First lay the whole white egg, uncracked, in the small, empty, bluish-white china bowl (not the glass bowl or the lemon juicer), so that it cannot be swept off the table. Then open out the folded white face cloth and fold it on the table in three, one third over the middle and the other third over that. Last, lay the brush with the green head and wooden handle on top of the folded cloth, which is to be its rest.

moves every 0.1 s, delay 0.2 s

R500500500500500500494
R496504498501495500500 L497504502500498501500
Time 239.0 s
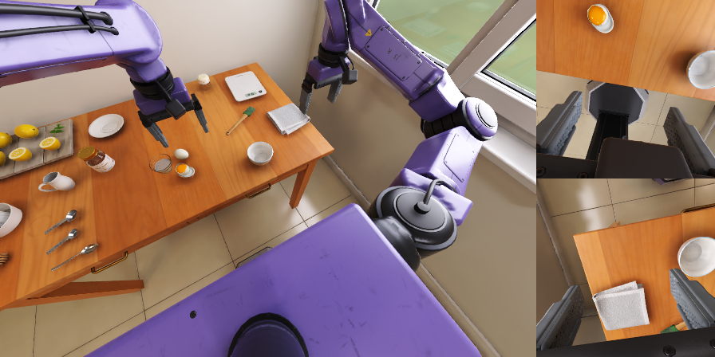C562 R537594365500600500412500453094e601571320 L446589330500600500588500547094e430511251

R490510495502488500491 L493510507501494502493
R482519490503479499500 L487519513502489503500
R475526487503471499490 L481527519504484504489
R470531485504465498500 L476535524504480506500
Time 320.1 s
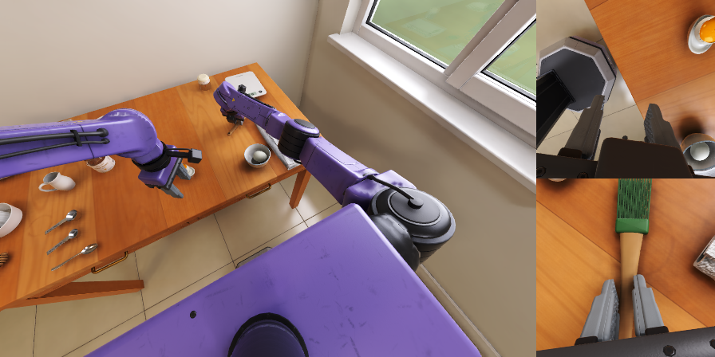C562 R465654412503592539596509472016e519591329 L438615306500600500513500599047e402519242

hold
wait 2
R501492499
R502481498e512501507
R505467497
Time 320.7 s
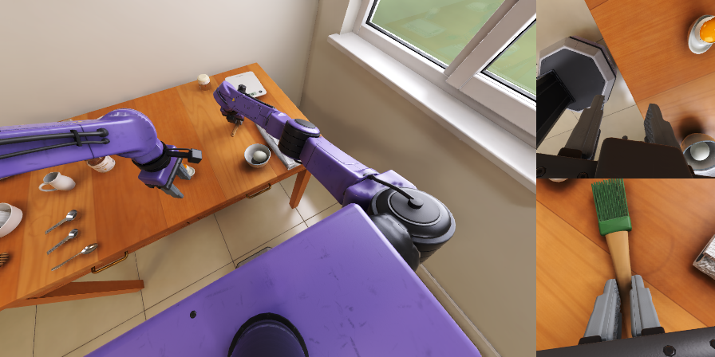C562 R465654412503592539596509472015e519591329 L438615306500600500513500599047e402519242

R510460493500499500500
R522464487500493500500
R534473480499485500500
R546485474499478500500
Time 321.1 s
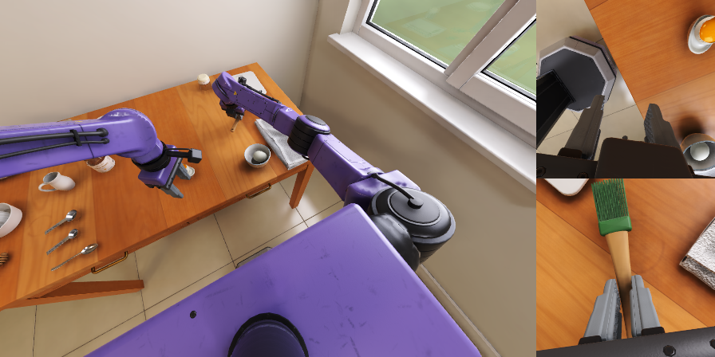C562 R467644410502592539596509473015e526591332 L438614306500600500513500599047e402519242

R553491470499475500500
R557496468499475500500
R557497467499475500500e581504486
R557497467499475499500e576500480
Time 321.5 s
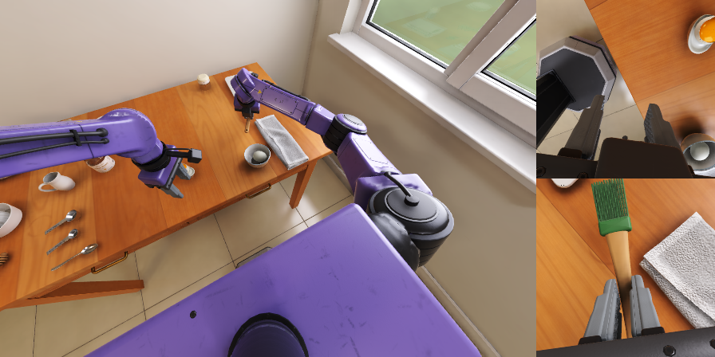C562 R481639402493592539600509496015e552594336 L438614306500600499513500599047e402519242

R556497467499474499500e573492476
R556497468499475499500e569481474
R553500469499476500500e565475471
R544508473499481500500
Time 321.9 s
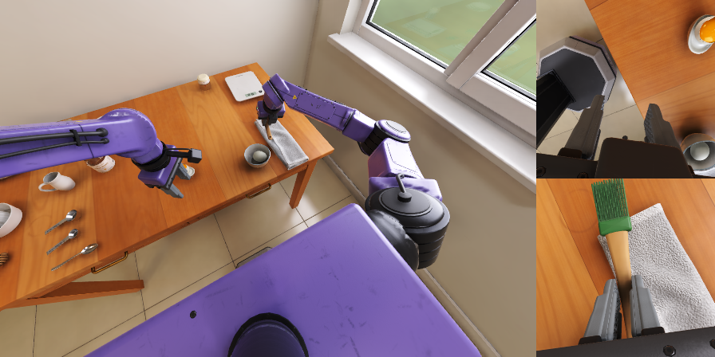C562 R500638391483592535597509524015e578594330 L438614306500600500513500599047e402519242

R532518477499487500500
R520526483499493500500
R512530487
R506528492
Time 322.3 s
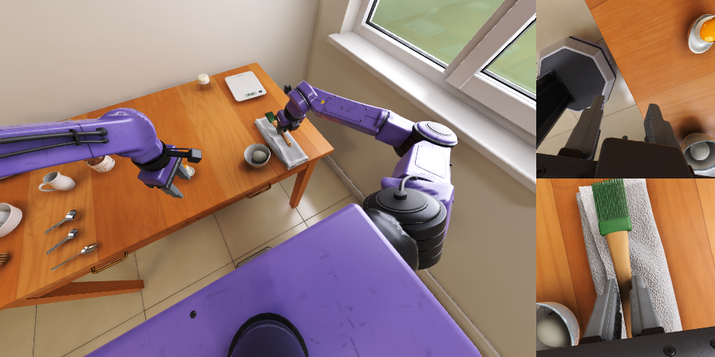C562 R514640382477592530590509544015e596587321 L438614306500600500513500599047e402519242

R503522495
R501514498
hold
hold
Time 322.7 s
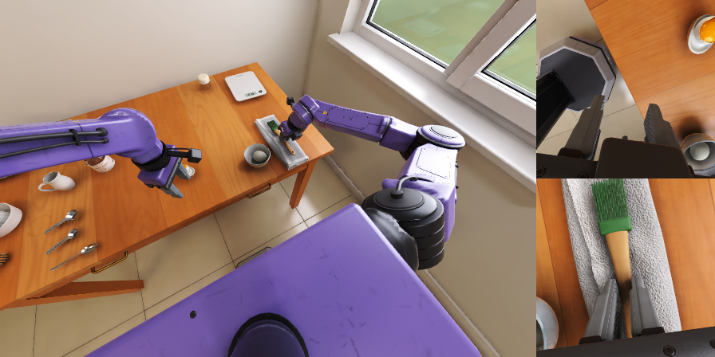C562 R516649380476593529589509545015e599587318 L438614306500600500513500599047e402518242

hold
hold
R500500500500500500519
hold
hold
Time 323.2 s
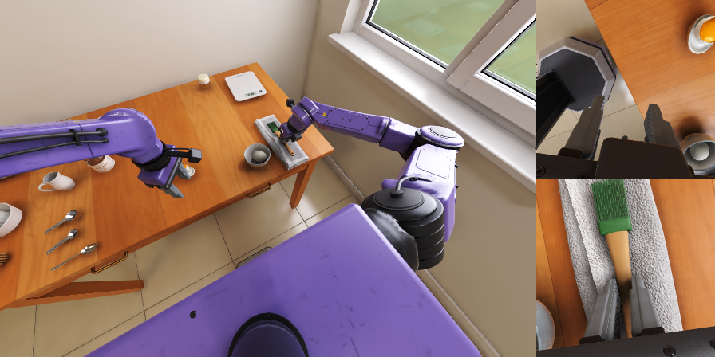C562 R516650380476593529589509545015e599588318 L438614306500600500513500599047e402518242

hold
R501494498
R503484496
R506469493
R510454489
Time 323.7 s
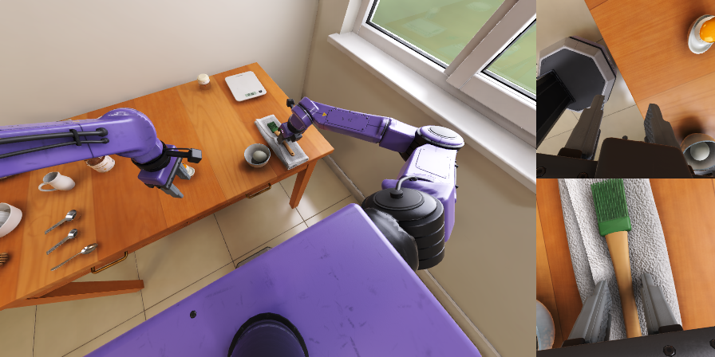C562 R516650379476593529589509545034e599587318 L438614306500600500513500599047e402518242

R515444484500500500507
R521439479
R524439476500500500505
R527441475
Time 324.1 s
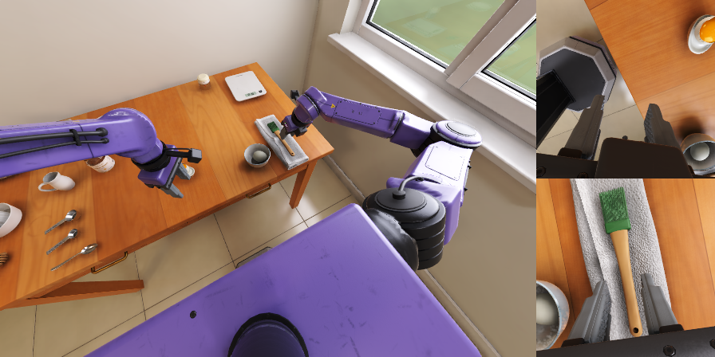C562 R519637376476592530589509545042e603581316 L438614306500600499513500599047e402518242

R525448476499500500503
R521459480
R514472486
R508484493
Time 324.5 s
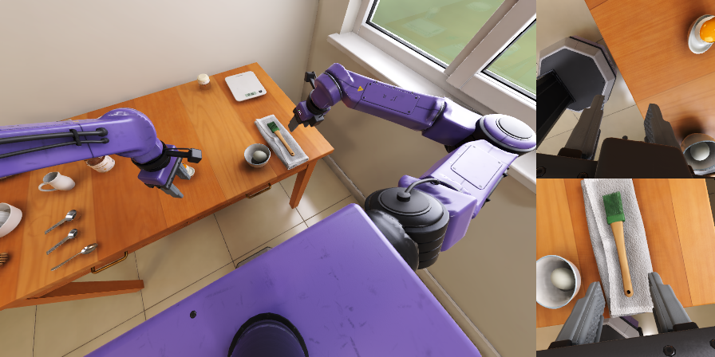C562 R527618369476592530589509545050e611570307 L438614306500600500513500599047e402518242

hold
R501498500
hold
hold
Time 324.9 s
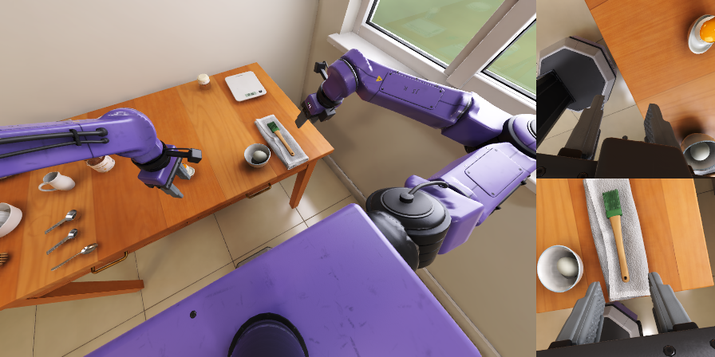C562 R531610365476592529589509545050e614566303 L438614306500600500513500599047e402518242

hold
hold
hold
hold
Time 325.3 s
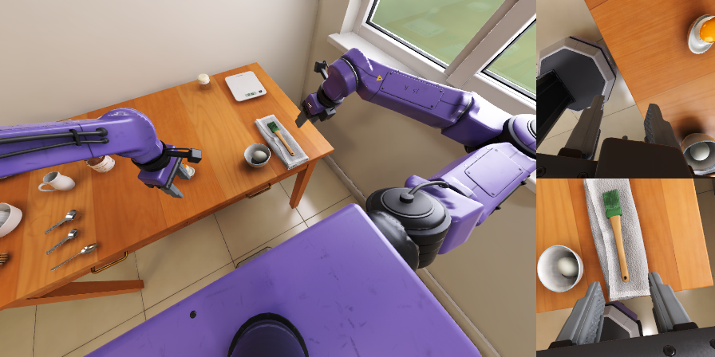C562 R531610365476593529589509545050e614566303 L438614306500600500513500599047e402518242

hold
hold
hold
hold
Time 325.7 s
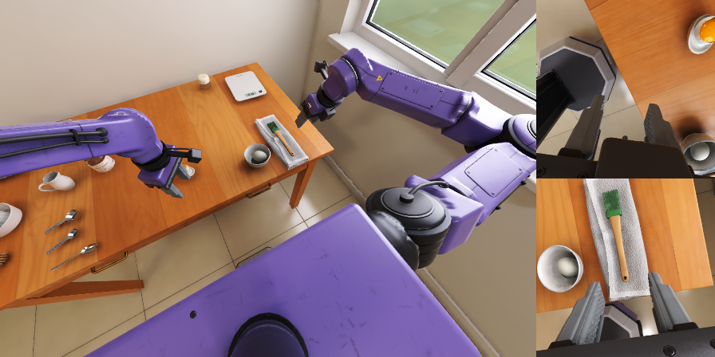C562 R531610365476593529589509545050e614566303 L438614306500600500513500599047e402518242

done
